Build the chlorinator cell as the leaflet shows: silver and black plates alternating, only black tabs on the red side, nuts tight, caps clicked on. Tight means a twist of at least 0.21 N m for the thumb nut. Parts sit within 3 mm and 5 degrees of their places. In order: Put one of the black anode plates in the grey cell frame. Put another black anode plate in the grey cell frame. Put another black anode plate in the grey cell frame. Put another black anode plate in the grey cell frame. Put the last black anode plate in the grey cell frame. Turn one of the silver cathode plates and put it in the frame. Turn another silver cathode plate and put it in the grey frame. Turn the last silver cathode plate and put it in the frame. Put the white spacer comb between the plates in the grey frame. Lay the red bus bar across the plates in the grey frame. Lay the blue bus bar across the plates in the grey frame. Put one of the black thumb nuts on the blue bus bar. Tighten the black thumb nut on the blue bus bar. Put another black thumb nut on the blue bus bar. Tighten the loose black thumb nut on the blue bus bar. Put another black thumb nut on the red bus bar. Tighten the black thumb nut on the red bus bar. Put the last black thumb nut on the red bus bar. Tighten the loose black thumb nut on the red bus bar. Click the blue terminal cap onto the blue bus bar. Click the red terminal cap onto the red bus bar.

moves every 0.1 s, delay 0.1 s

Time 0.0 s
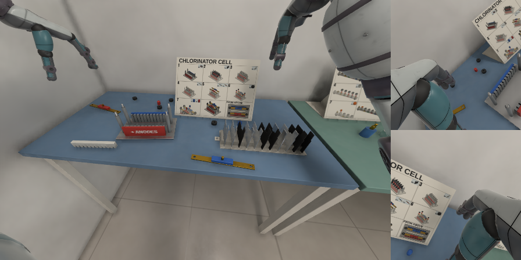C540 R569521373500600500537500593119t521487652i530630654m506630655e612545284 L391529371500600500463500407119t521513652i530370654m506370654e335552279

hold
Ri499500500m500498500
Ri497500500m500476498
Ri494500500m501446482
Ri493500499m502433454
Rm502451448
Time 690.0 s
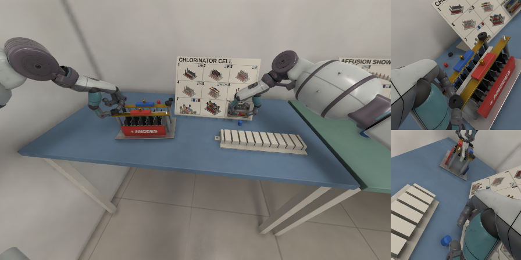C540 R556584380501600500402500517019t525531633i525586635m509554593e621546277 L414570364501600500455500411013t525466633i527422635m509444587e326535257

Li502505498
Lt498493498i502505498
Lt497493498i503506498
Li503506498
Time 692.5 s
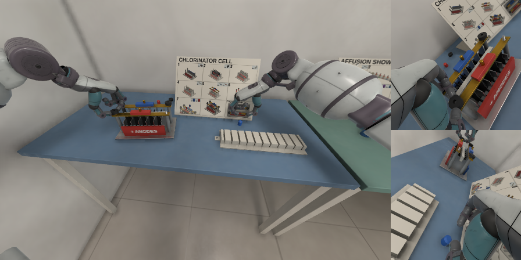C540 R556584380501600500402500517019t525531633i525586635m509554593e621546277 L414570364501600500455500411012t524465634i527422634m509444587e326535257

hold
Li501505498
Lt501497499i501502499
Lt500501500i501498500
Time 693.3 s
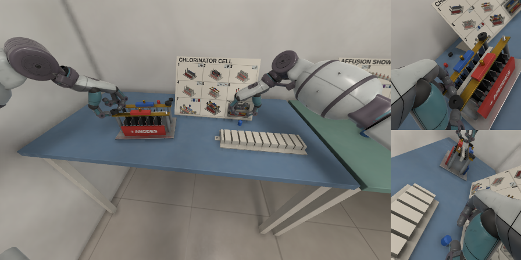C540 R556584380501600500402500517019t525531633i525586635m509554593e621546277 L414570364501600500455500411016t523468633i530418635m509444587e326535257

Lt503500500i498500500
Lt499500500i501500500
Lt499500500i499499500m500501503
Lt499501500i497498501m500501505
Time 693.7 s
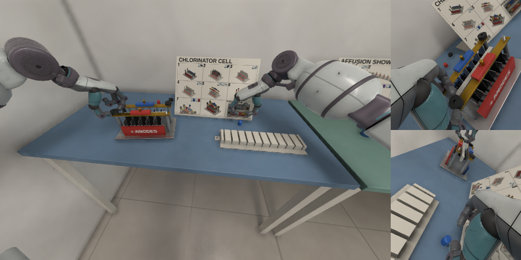C540 R556584380501600500402500517019t525531633i525586635m509554593e621546277 L414570364501600500455500411017t524468634i528417635m509444588e326535257

hold
L501500499
L502500498i500499500
L502500498
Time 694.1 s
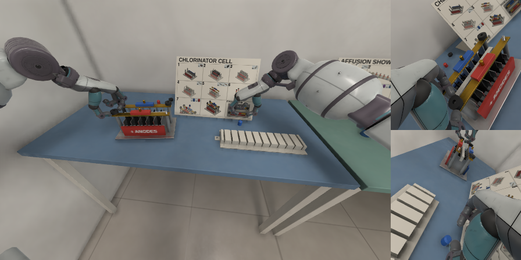C540 R556584380501600500402500517019t525531633i525586635m509554593e620546277 L414570363501600500455500411018t524469634i525415636m509445592e326535257

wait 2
Lt500499500i500501500
Lt500496500i500504500
Lt500495500i500505500
Li501505500
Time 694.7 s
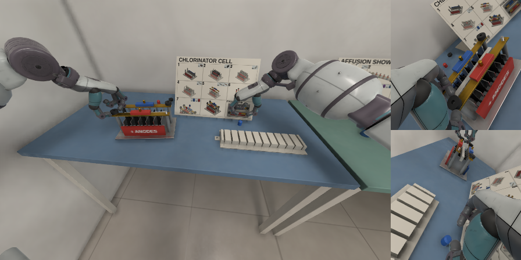C540 R556584380501600500402500517019t525531633i525586635m509554593e620546277 L415570363501600500455500411017t524468634i525416636m509445592e326535257

Lt501502500i501505500
Lt500501499i500502499
Lt501498498i501504498m500500498
Lt501493497i501505497m500501496
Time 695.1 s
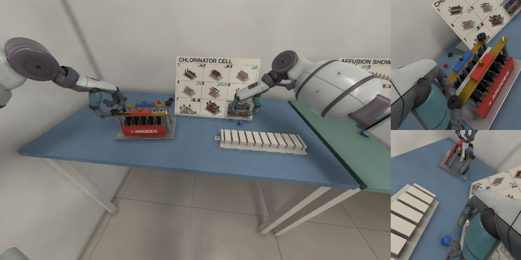C540 R556584380501600500402500517019t525531633i525586635m509554593e620546277 L414570363501600500455500411015t524468634i526420636m509445592e326535257

hold
Lt500493498i501507498m500500496
Lm500500496
Lm500500496
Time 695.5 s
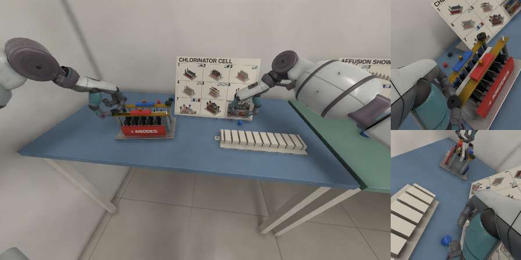C540 R556584380501600500402500517019t525531633i525586635m509554593e621546277 L414570363501600500455500411012t524466633i526420635m509446588e326535257

Li501507497m500500496
hold
Lm500500496
hold
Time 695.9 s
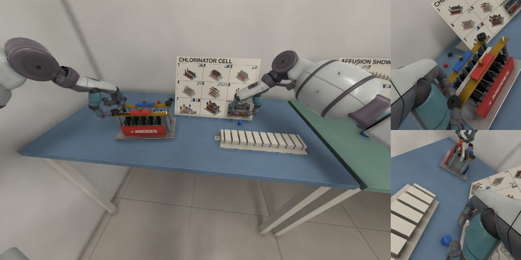C540 R556584380501600500402500517019t525531633i525586635m509554593e621546277 L414570363501600500455500411012t524465633i526421635m509446583e326535257

hold
Lm500499498
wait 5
Li501506498m500500501
Lt500500499i500498500m500500502
Lt500503500i500495500m500500503
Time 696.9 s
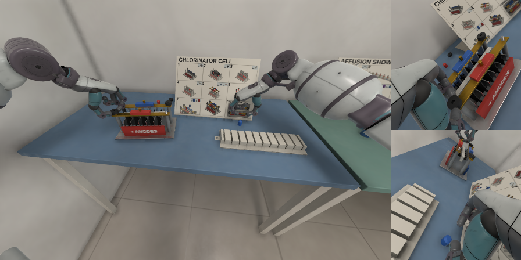C540 R556584380501600500402500517019t525531633i525586635m509554593e621546277 L414570363501600500455500411012t524465633i526421635m509445579e326535257

Lm500500504
hold
Lm500500503
hold
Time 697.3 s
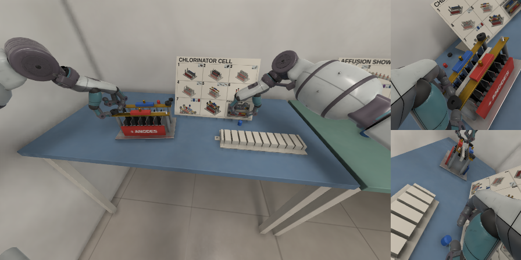C540 R556584380501600500402500517019t525531633i525586635m509554593e620546277 L415570363501600500455500411018t524468633i526416635m509445584e326535257

Lt500498500i500503500m500500502
Lt501494499i501507499
Lt501490498i501511498
Lt499490497i502511497m500500501
hold
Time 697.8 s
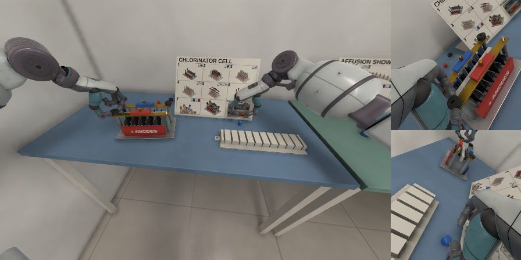C540 R556584380501600500402500517019t525531633i525586635m509554593e621546277 L414570363501600500455500411013t524466633i526420635m509445586e326535257

Lt497491497i503509496m500500501
Lt497490497i504509496
Lt496490497i504510496
Lt496489497i504510496
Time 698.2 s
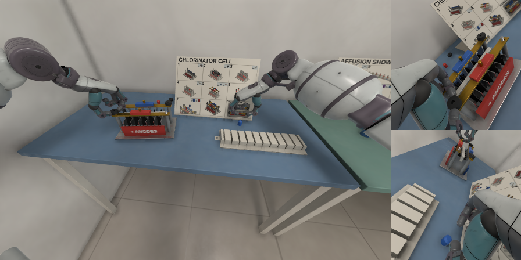C540 R556584380501600500402500517019t525531633i525586635m509554593e620546277 L415570363501600500455500411011t520465633i529421635m509445587e326535257

Lt497488498i504511497m500500501
Lt498488498i503511497
Lt499488498
Lt497498500i503502500
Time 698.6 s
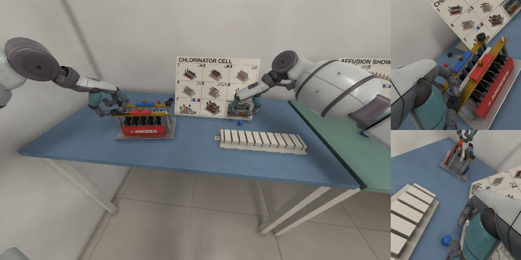C540 R556584380501600500402500517019t525531633i525586635m509554593e620546277 L415570363501600500455500411005t512461633i537425636m509445587e326535257

Lt496501500i503499500
Lt496503500i504497500
Lt499504499i501496499
Lt505505500i495494500
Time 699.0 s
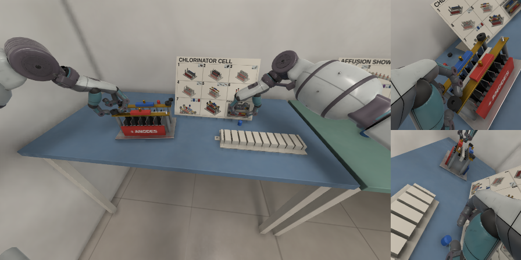C540 R556584380501600500402500517019t525531633i525586635m509554593e620546277 L414570363501600500455500411005t508461633i542425636m509445588e326535257

Lt512506500i488493500
Lt515505500i486494500
Lt512502499i490498499
Lt506497499i495505499
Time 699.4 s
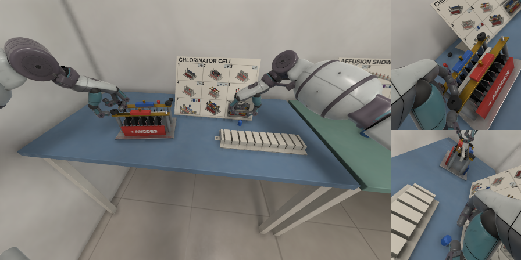C540 R556584380501600500402500517019t525531633i525586635m509554593e620546277 L414570363501600500455500411016t518467633i531417636m509445588e326535257

Lt502492499i499510498
Lt501490498i500511497
Lt499491498i502509497
Lt498492498
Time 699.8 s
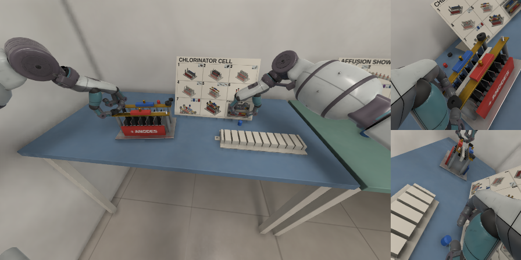C540 R556584380501600500402500517019t525531633i525586635m509554593e621546277 L414570363501600500455500411012t524465633i526421635m509445588e326535257

Lt497491497i504509497
Lt496491497i504509497
Lt496490497i505510497
Lt496489498i504511497
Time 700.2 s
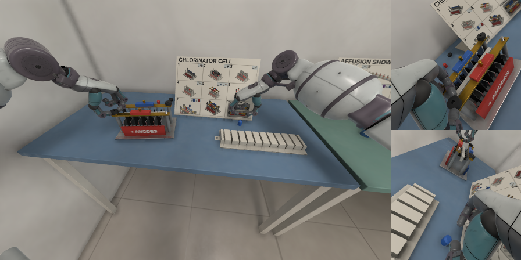C540 R556584380501600500402500517019t525531633i525586635m509554593e620546277 L415570363501600500455500411010t520464633i530422635m509445588e326535257

Lt497488498i503511497
Lt498488497i501511496
Lt500489497i500510496
Lt497500500i503501500
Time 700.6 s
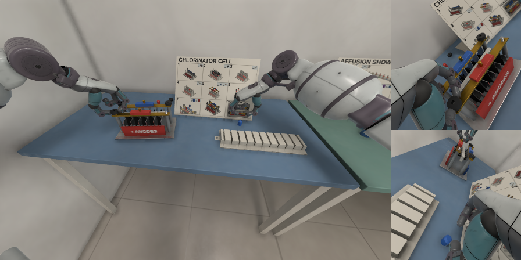C540 R556584380501600500402500517019t525531633i525586635m509554593e620546277 L415570363501600500455500411005t511460633i538425636m509445588e326535257

Lt496503500i504497500
Lt497504500
Lt502505500i498494500
Lt510505500i491493500
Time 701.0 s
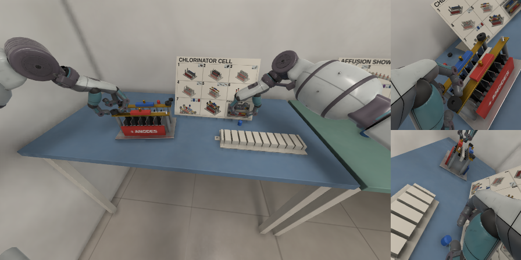C540 R556584380501600500402500517019t525531633i525586635m509554593e620546277 L414570363501600500455500411007t507461633i542424636m509445588e326535257

Lt515505500i486493500
Lt513503500i487497500
Lt508499500i493502499
Lt504494499i498508498
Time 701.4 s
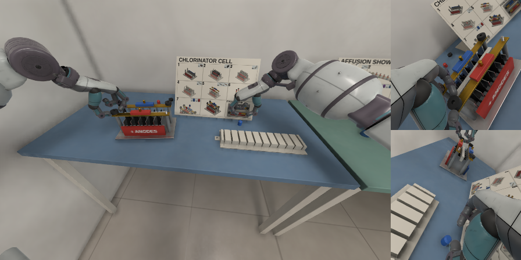C540 R556584380501600500402500517019t525531633i525586635m509554593e620546277 L414570363501600500455500411016t521467633i529416636m509445588e326535257

Lt502490498i501511497
Lt499491497i501510497
Li502509497
Lt498491497i503509497
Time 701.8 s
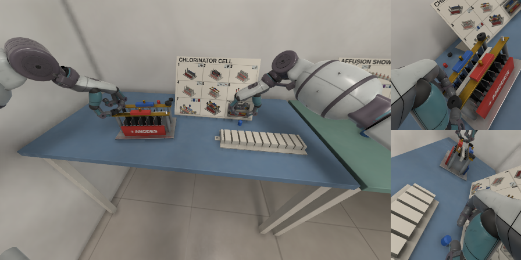C540 R556584380501600500402500517019t525531633i525586635m509554593e621546277 L414570363501600500455500411012t524465633i527421635m509445588e326535257

Lt497491497i504509497
Lt496490497i504510496
Lt496489497i504511496
Lt496488497i503511496
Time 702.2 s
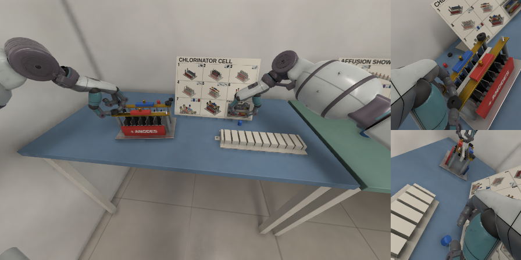C540 R556584380501600500402500517019t525531633i525586635m509554593e620546277 L415570363501600500455500411010t519464633i531421636m509445588e326535257

Lt497488498i502511497
Lt499488498i500511497
Lt497498500i503503500
Lt496501500i503499500
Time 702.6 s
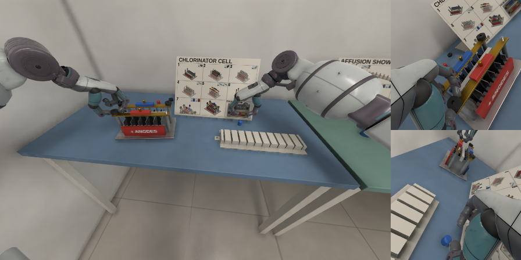C540 R556584380501600500402500517019t525531633i525586635m509554593e620546277 L415570363501600500455500411005t511460633i539425636m509445588e326535257

Lt496503500i503497500
Lt500504499i500496499
Lt507505500i494494500
Lt514505500i488493500
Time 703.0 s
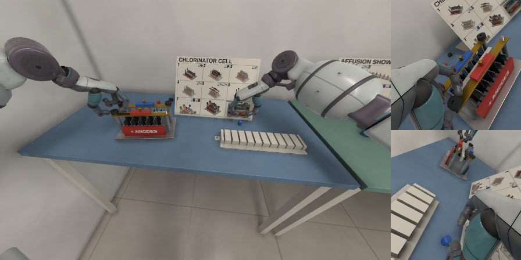C540 R556584380501600500402500517019t525531633i525586635m509554593e620546277 L414570363501600500455500411008t507462633i542423636m509445588e326535257

Lt515504500i487495500
Lt510501499i490500499
Lt505496499i496506498
Lt502491498i499510497
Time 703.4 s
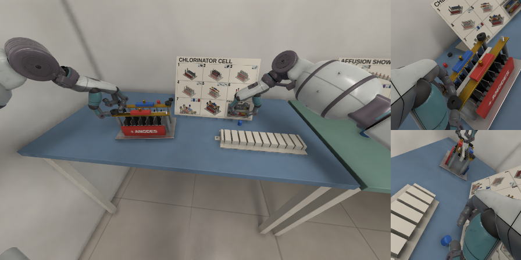C540 R556584380501600500402500517019t525531633i525586635m509554593e620546277 L414570363501600500455500411016t523467633i528417636m509445588e326535257

Lt501490498i501510498
Lt499491498i502509498
Lt498491497i503509497
Lt497491497i504509496
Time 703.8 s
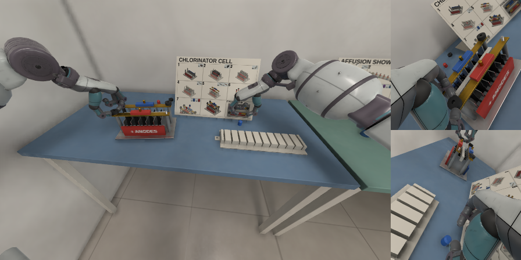C540 R556584380501600500402500517019t525531633i525586635m509554593e621546277 L414570363501600500455500411012t523465633i526421635m509445588e326535257

Lt497490497i505510496
Lt496489497
Lt497489498i504511497
Lt498488498
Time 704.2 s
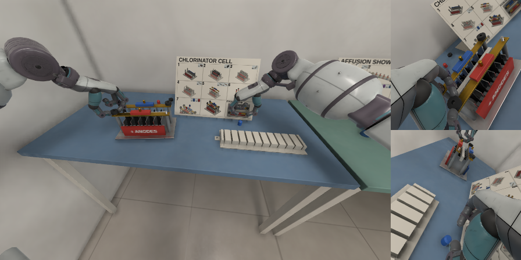C540 R556584380501600500402500517019t525531633i525586635m509554593e620546277 L415570363501600500455500411009t517463633i533422635m509445588e326535257

Lt499488498i501511497
Li499510496
Lt497501500i504500500
Lt496503500i504497500
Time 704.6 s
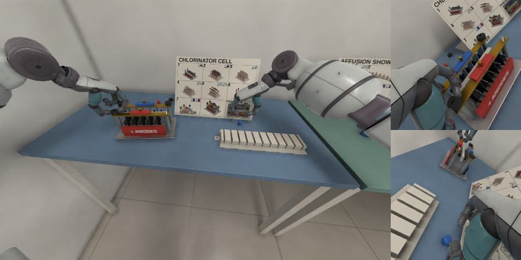C540 R556584380501600500402500517019t525531633i525586635m509554593e620546277 L415570363501600500455500411003t510459633i539426636m509445588e326535257

Lt497505500i502496500
Lt503505500i496494500
Lt511506500i490493500
Lt515505500i486494500
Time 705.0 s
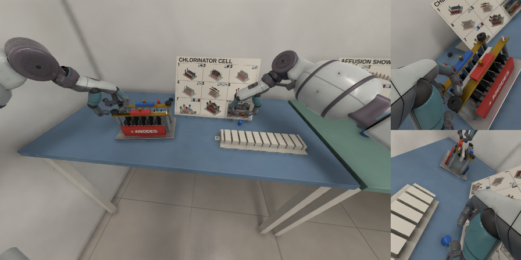C540 R556584380501600500402500517019t525531633i525586635m509554593e621546277 L414570363501600500455500411009t508463633i541422636m509445588e326535257

Lt513502499i489497499
Lt507498499i494503499
Lt503493498i499509498
Lt501490498i500511497
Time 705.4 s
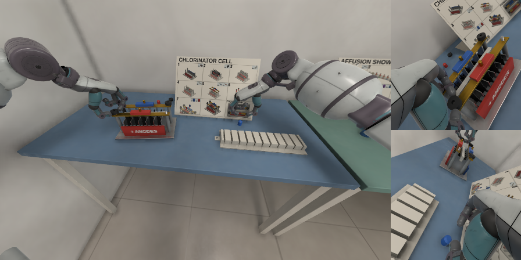C540 R556584380501600500402500517019t525531633i525586635m509554593e620546277 L414570363501600500455500411015t524467633i527417635m509445588e326535257

Lt499491498i501510497
Lt498492498i502509497
Lt497491497i503509497
Lt497491497i505509497
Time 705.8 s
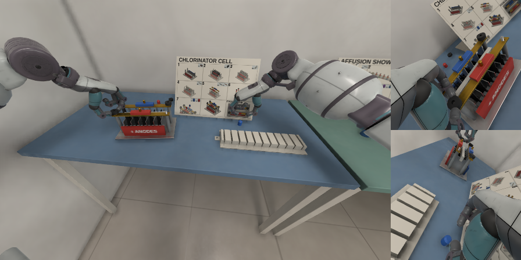C540 R556584380501600500402500517019t525531633i525586635m509554593e620546277 L414570363501600500455500411011t523465633i526421635m509445588e326535257

Lt496490497i505510496
Lt496489498i505510497
Lt496488498i503511497
Lt497488498i502511497
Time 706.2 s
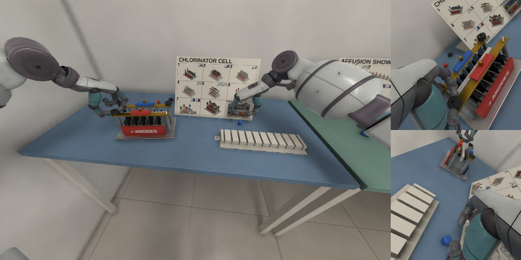C540 R556584380501600500402500517019t525531633i525586635m509554593e620546277 L415570363501600500455500411009t517463633i534423635m509445588e326535257

Lt498488497i500511496
Lt495499499i503502499
Lt494502500i503498500
Lt496503500i503497500
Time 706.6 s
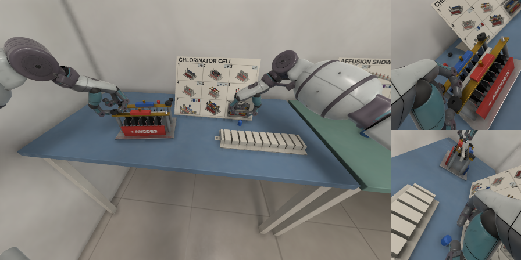C540 R556584380501600500402500517019t525531633i525586635m509554593e620546277 L415570363501600500455500411003t510459633i540426636m509445588e326535257

Lt501505500i499495500
Lt509505500i493493500
Lt514505500i487493500
Lt514504500i487495500
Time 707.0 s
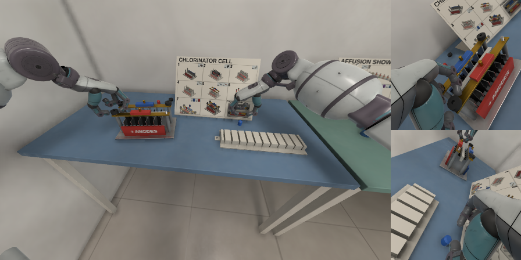C540 R556584380501600500402500517019t525531633i525586635m509554593e620546277 L414570363501600500455500411011t510464633i540421636m509445588e326535257

Lt509500499i491501499
Lt505495498i497507498
Lt502491498i500511497
Lt499491498i501510497
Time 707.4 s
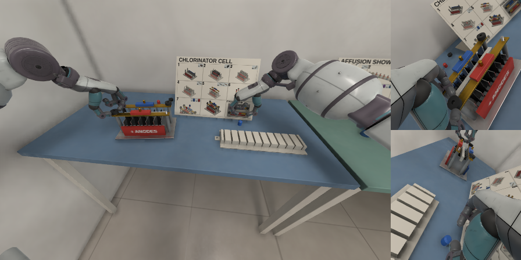C540 R556584380501600500402500517019t525531633i525586635m509554593e620546277 L414570363501600500455500411014t524466633i526419635m509445588e326535257

hold
Lt498491498i503509498
Lt497491497i504509497
Lt495490497i505510497
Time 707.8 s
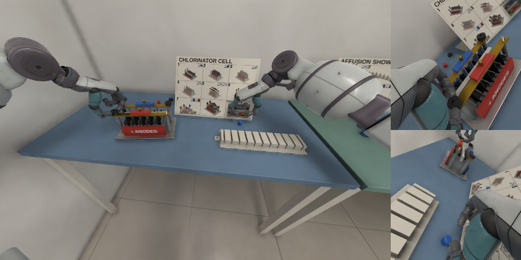C540 R556584380501600500402500517019t525531633i525586635m509554593e620546277 L414570363501600500455500411011t523464633i528421636m509445588e326535257

Lt495489497i505510496
Lt494489497i504511496
L500501500t496488497i503511496
Lt497488497i501511496
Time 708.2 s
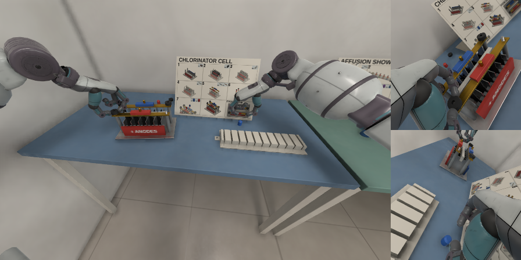C540 R556584380501600500402500517019t525531633i525586635m509554593e620546277 L414570363501600500455500411008t516462633i536423636m509445588e326535257

Lt499490498i499509497
Lt498494498i500505498
Lt494500499i502500499
Lt493502499i503498500
